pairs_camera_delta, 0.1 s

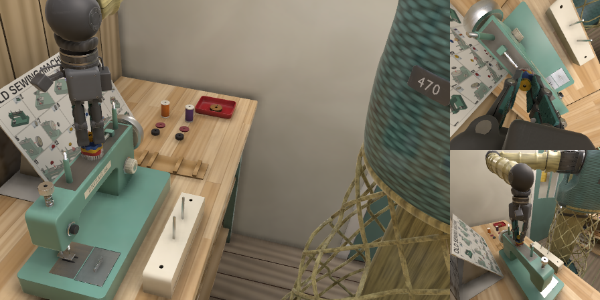R -269 -36 783, -9 81 58, 37 56 -74, 21. Base. Camera 694, 9 -81 -58

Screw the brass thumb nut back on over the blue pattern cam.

position x=+2 y=+2 z=+2 rotation rx=-2.1 ry=+20.5 rz=+14.3 grip=-8 | base forward=+0 left=+0 turn_left=+0.0
